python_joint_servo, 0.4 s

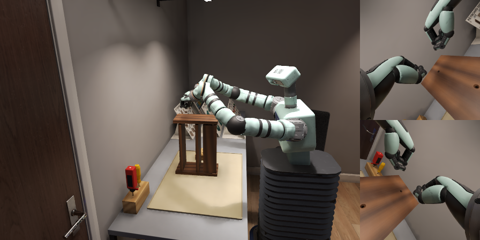R joints 105 38 -54 70 91 -81 59, 649 -3 413, 21 18 -96, 89 37 27, 0, tips 29 55 86, 17 36 54, 4 34 54. L joints 98 50 -49 79 95 -83 55, 647 101 412, 23 -16 -96, -90 34 -27, 0, tips 29 -55 85, 17 -35 53, 5 -33 53. Torso joints 231. Base. Camera 356 1521 821, 21 -93 -31, -98 -21 -4
right.servo_j([1.828, 0.657, -0.939, 1.229, 1.591, -1.410, 1.030])
right.gripper.move(0.000)
right.move_thumb(0.029, 0.055, 0.086)
right.move_index(0.017, 0.036, 0.054)
right.move_middle(0.004, 0.034, 0.054)
left.servo_j([1.711, 0.880, -0.857, 1.384, 1.651, -1.442, 0.965])
left.gripper.move(0.000)
left.move_thumb(0.029, -0.055, 0.085)
left.move_index(0.017, -0.035, 0.053)
left.move_middle(0.005, -0.033, 0.053)
torso.move(0.231)
base.move(0.000, 0.000, 0.000)

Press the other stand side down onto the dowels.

right.servo_j([1.738, 0.639, -0.924, 1.254, 1.489, -1.262, 0.839])
left.servo_j([1.608, 0.859, -0.825, 1.408, 1.556, -1.291, 0.760])
left.move_index(0.017, -0.035, 0.054)
left.move_middle(0.005, -0.034, 0.053)
